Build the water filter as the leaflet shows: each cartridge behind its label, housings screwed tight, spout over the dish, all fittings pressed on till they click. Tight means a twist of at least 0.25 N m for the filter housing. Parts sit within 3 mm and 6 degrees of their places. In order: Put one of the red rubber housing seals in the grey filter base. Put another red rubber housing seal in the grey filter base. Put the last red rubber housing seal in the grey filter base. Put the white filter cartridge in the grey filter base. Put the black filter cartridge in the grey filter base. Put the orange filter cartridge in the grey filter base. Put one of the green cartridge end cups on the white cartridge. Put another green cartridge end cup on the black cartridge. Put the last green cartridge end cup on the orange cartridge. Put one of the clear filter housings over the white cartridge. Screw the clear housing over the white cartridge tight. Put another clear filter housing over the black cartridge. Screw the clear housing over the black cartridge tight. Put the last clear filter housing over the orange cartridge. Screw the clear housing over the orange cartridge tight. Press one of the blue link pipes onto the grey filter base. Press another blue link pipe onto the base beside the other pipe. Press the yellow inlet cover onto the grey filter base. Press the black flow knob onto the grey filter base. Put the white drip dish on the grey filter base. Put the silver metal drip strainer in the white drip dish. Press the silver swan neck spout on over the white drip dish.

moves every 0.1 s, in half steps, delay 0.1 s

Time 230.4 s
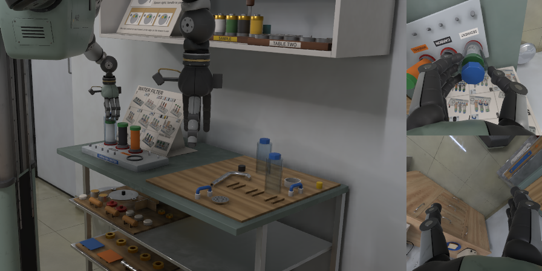C513 R493559519499600500504500600126t500425645i523574647m500574647r477574647e446458471 L391609803500600501459499591053t500534645i523471646m500463647r477471646e380520731

L500496500502526501500
L498496499503522500500
L498498499501522498500
L498498499500522500500
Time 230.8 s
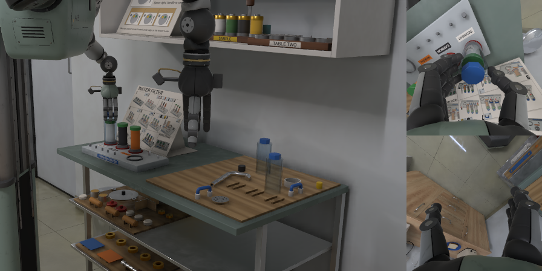C513 R493559519499600500504500600126t500425645i523574647m500574647r477574647e446458471 L392609803500600501478499598053t500534645i523471646m500463647r477471646e379519731

L498496499500522500500
L500496500501522498500
L500498500501524498500
L498498499500524500500
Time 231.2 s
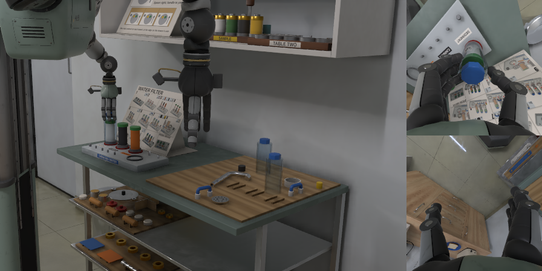C513 R493559519499600500504500600126t500425645i523574647m500574647r477574647e446458471 L392609803501600501495499600053t500534645i523470646m500463647r477471646e380518732

L498496499500522500500
L498496499501522498500
L498496499501522498500
L498496499501522498500e500504497
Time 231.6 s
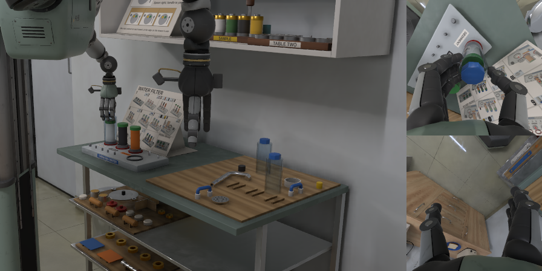C513 R493559519499600500504500600126t500425645i523574647m500574647r477574647e446458471 L392609803501600501512499599053t500534645i523470646m500463647r477471646e380516732

L498498499500522500500
L498498499500522500500r500509497
L498498499503522500500
L498496499501524498500
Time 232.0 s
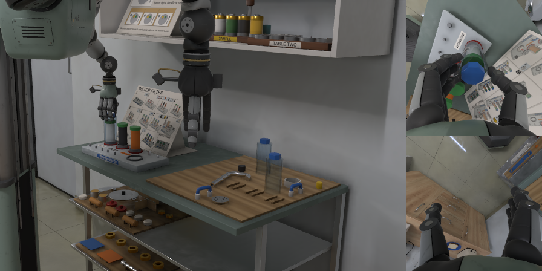C513 R493559519499600500504500600126t500425645i523574647m500574647r477574647e446458471 L392609803501600501529499596053t500533645i523470646m500463647r477471646e381516733

L498496499500524500500
L498498499500522500500
L498496499501522498500
L498496499501522498500
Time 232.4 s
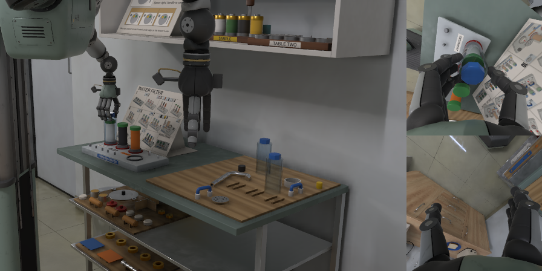C513 R493559519499600500504500600126t500425645i523574647m500574647r477574647e446458471 L392609803501600500543499590053t500533645i523470646m500463647r477471646e381516733

L498498499501522498500
L498498499501524498500
L498496499500524500500
L498496499500522500500
